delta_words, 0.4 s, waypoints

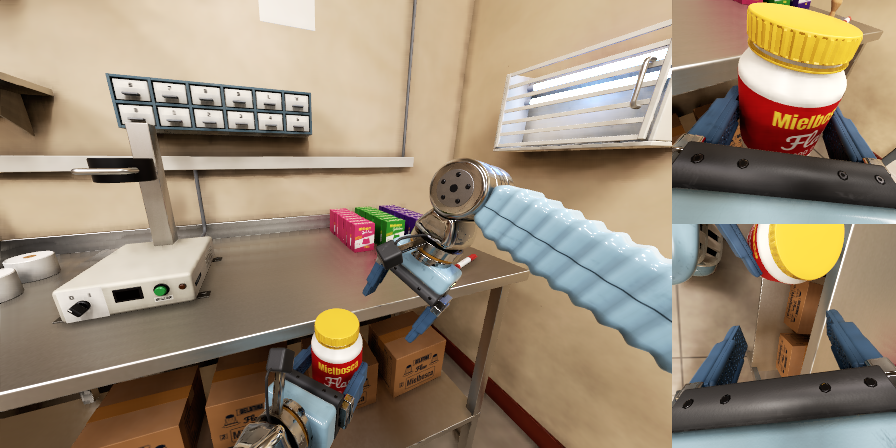R 93 242 325, -32 92 23, -62 -38 69, 87. L 0 337 307, 45 18 88, 89 0 -46, 85. Camera 1205, 0 27 96, 100 0 0

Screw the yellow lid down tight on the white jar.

R right 72 up 15 away 15 tipaway 9 tipleft 12 L left 22 up 86 away 36 ccw 7 close 10
